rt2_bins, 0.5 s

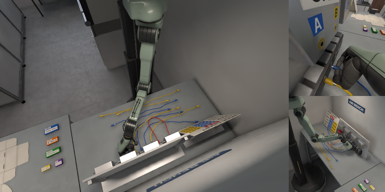R 584 -344 905, 44 21 -87, 5 -98 -21, 0, tips 21 44 128, 24 68 131, 8 55 75, -14 52 67. Base. Camera 731 -271 1968, -46 16 -87, 36 93 -1

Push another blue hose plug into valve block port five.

0 130 130 134 128 128 128 255 130 135 124 130 123 123 128 128 128 128 128 128 128 128 128
